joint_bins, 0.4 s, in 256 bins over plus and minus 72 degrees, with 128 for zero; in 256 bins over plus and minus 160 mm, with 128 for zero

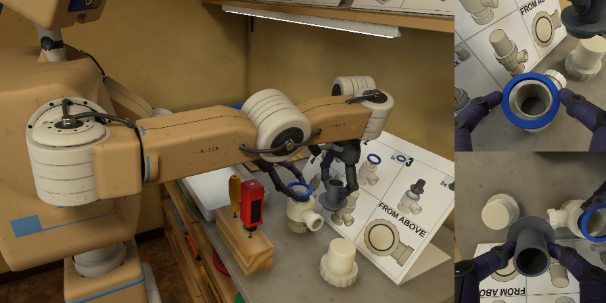R joints 85 0 15 10 -74 -105 -13, 540 -226 192, 0 0 -100, 8 100 0, 28, tips 0 -21 145, 0 23 146. L joints 44 -5 -42 73 -36 -48 131, 530 -101 127, 53 -58 -62, -73 -68 0, 63, tips 0 40 146, 0 -40 146. Torso joints 573. Base. Camera 63 -688 624, 36 81 -47, 91 -41 -1

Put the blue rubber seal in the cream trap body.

128 128 128 128 128 128 128 27 128 128 128 128 128 128 130 127 124 123 131 132 128 98 128 128 128 128 128 128 128 128 128 128
